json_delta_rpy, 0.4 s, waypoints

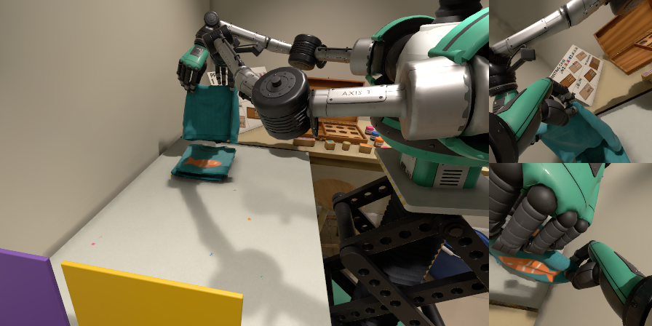R 667 -249 250, 24 -13 -96, 8 99 -11, 3, tips 16 42 123, 19 60 126, 4 58 125, -13 53 122, -28 55 109. L 531 -255 265, 4 -33 -94, -11 93 -34, 1, tips 17 -42 122, 24 -59 126, 5 -58 126, -13 -52 122, -28 -53 109. Base. Camera 307 592 438, 17 -87 -47, -98 -22 5

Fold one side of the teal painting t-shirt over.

{"right": {"position": {"x": 3.1, "y": -31.3, "z": -8.7}, "rotation": {"roll": -1.3, "pitch": -0.3, "yaw": 0.0}, "grip": 0.00, "thumb": {"thumb_x": 3.3, "thumb_y": 29.0, "thumb_z": -15.4}, "index": {"index_x": 0.6, "index_y": -20.9, "index_z": -8.4}, "middle": {"middle_x": 0.3, "middle_y": -8.5, "middle_z": -3.3}, "ring": {"ring_x": 0.0, "ring_y": -0.1, "ring_z": 0.0}, "little": {"little_x": -0.1, "little_y": 0.9, "little_z": 0.0}}, "left": {"position": {"x": 2.4, "y": -30.6, "z": -9.4}, "rotation": {"roll": -2.2, "pitch": -0.3, "yaw": 0.9}, "grip": 0.00, "thumb": {"thumb_x": 3.3, "thumb_y": -28.8, "thumb_z": -15.6}, "index": {"index_x": -4.0, "index_y": 21.0, "index_z": -9.0}, "middle": {"middle_x": -0.5, "middle_y": 10.9, "middle_z": -5.0}, "ring": {"ring_x": 0.4, "ring_y": 0.8, "ring_z": -1.1}, "little": {"little_x": 0.1, "little_y": -0.9, "little_z": 0.0}}, "base": {"forward": 0.3, "left": 0.0, "turn_left": 0.0}}
